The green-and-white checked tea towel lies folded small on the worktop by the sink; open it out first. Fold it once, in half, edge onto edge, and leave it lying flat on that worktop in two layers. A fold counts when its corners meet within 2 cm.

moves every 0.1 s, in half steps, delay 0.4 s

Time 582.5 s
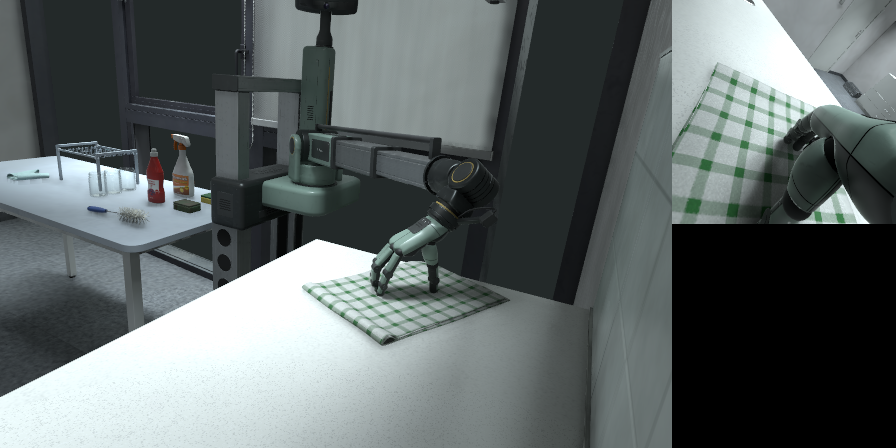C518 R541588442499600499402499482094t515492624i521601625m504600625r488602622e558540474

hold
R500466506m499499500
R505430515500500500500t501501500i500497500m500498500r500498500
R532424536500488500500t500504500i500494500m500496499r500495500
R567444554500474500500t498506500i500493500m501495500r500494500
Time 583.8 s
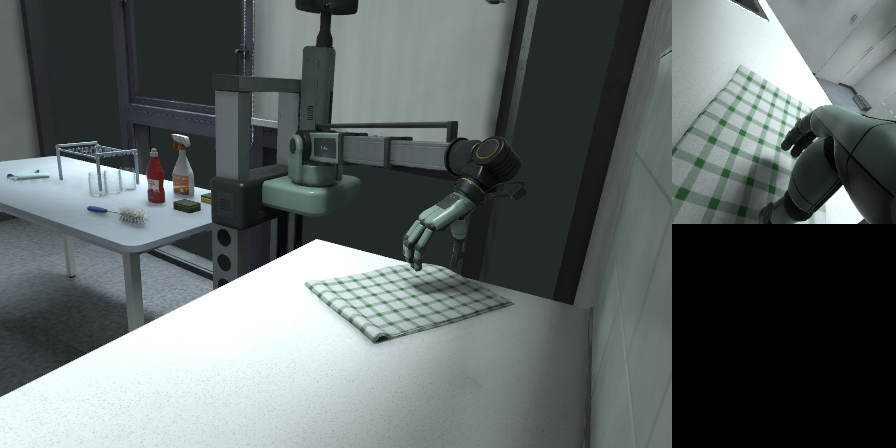C518 R560579454498600499409498460064t515507625i521586625m504586625r488586622e574532493

hold
Rt500503500i500498500m500498500
R500502500t500501500i500500501m500499500
R501516501i500501500
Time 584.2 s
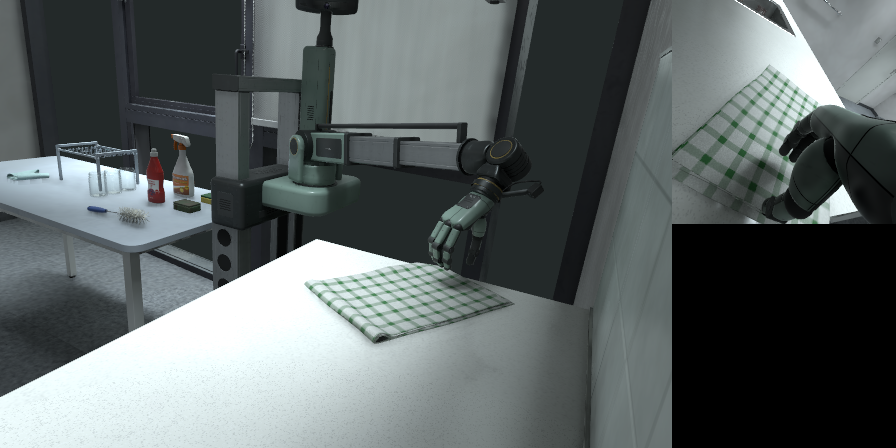C518 R568579459498600499414497449051t515513625i521579625m504579625r488580622e578532498

R501532501i500501500m500501500
R501542501
R500542500
R500536500
R500530500
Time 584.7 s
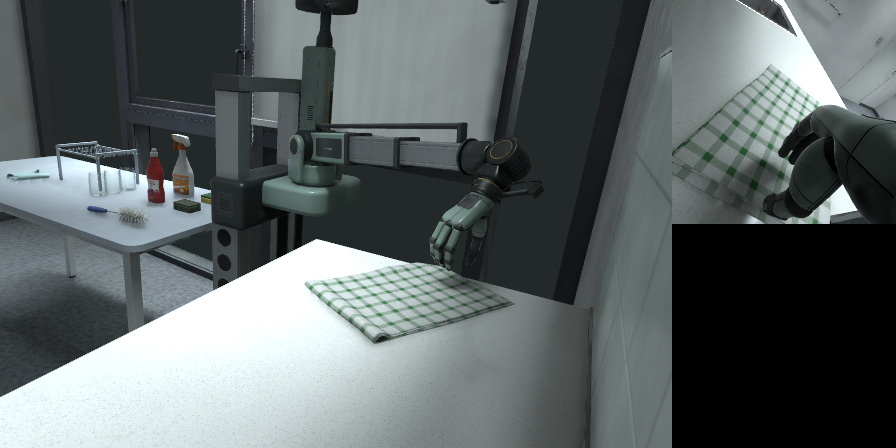C518 R568580459498600499414498449047t515515625i521578626m504577625r488579622e578534498

hold
hold
hold
Rt500502500i500498500m500498500r500498500
